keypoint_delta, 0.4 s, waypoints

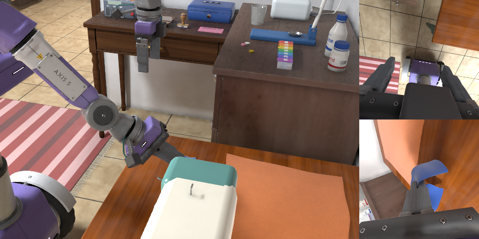R 13 548 738, 76 63 14, -62 77 -12, 3. L -74 425 1038, 0 100 0, -25 0 -97, 94. Camera 1390, 2 51 86, 100 -3 0

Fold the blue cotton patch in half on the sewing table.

R493510499502494500509488502 L500500500
